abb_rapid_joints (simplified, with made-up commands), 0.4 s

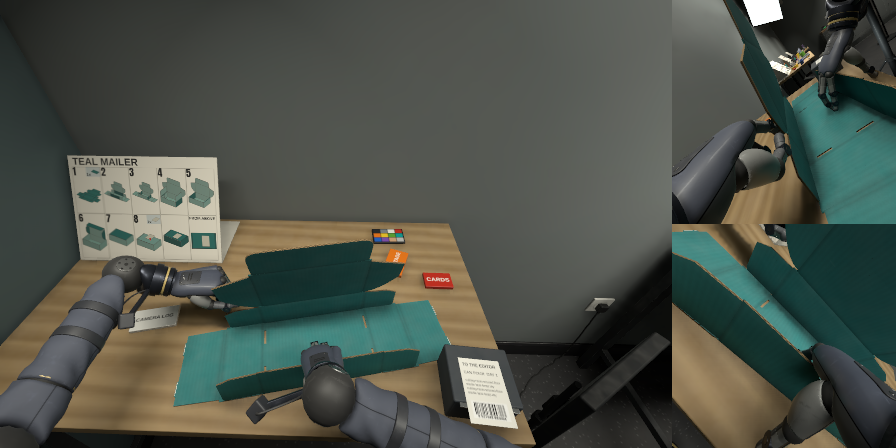R joints 25 12 -68 109 -2 -89 53, 397 45 878, -2 -7 -100, 96 27 -3, 96, tips 15 -13 123, 21 106 124, 4 106 125, -13 107 122, -28 104 102. L joints 27 36 -16 70 100 -80 -83, 539 249 931, 8 -41 -91, -18 89 -42, 0, tips 32 -78 94, 27 -110 122, 5 -40 64, -10 -38 59, -22 -37 54. Torso joints 800. Base. Camera 132 2 1522, 77 2 -64, 3 -100 0
T_ROB_R: MoveAbsJ [25.2,11.6,-68.3,109.0,-2.3,-89.0,53.4], v10, fine, tool0;
T_ROB_R: g_MoveTo 96.0;
T_ROB_R: Set_thumb [15.0,-12.6,122.8];
T_ROB_R: Set_index [20.9,105.8,124.2];
T_ROB_R: Set_middle [4.0,106.5,125.1];
T_ROB_R: Set_ring [-12.9,107.1,121.6];
T_ROB_R: Set_little [-28.3,104.4,102.2];
T_ROB_L: MoveAbsJ [27.3,36.2,-16.2,69.9,100.3,-80.4,-82.8], v10, fine, tool0;
T_ROB_L: g_MoveTo 0.0;
T_ROB_L: Set_thumb [32.4,-78.1,94.4];
T_ROB_L: Set_index [27.5,-109.8,121.8];
T_ROB_L: Set_middle [5.4,-40.4,63.9];
T_ROB_L: Set_ring [-9.7,-37.9,58.6];
T_ROB_L: Set_little [-21.9,-37.5,54.3];
Set_torso [800.2];
Set_base [0.0,0.0,0.0];

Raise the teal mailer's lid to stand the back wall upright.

T_ROB_R: MoveAbsJ [25.4,11.2,-67.7,106.8,0.4,-88.7,52.3], v30, fine, tool0;
T_ROB_R: Set_index [21.0,106.2,124.0];
T_ROB_R: Set_middle [6.0,110.7,125.9];
T_ROB_R: Set_ring [-13.0,106.5,121.7];
T_ROB_R: Set_little [-28.0,104.2,102.1];
T_ROB_L: MoveAbsJ [22.0,37.5,-14.8,75.9,100.6,-78.6,-81.4], v80, fine, tool0;
T_ROB_L: Set_index [29.0,-110.3,121.7];
T_ROB_L: Set_middle [5.4,-40.4,63.8];
T_ROB_L: Set_ring [-9.8,-37.9,58.5];
T_ROB_L: Set_little [-21.7,-37.5,54.2];
Set_base [-0.1,0.0,0.0];
